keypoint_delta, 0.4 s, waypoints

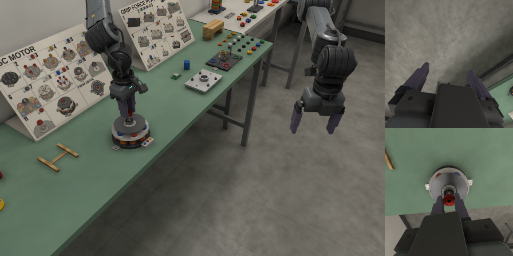R -205 672 863, 0 100 0, 48 0 88, 28. L 354 570 674, 0 100 0, -100 0 0, 94. Base. Camera 788, 2 65 76, 100 -3 0

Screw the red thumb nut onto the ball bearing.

R501505499503500505497500495 L500500500 B500500500
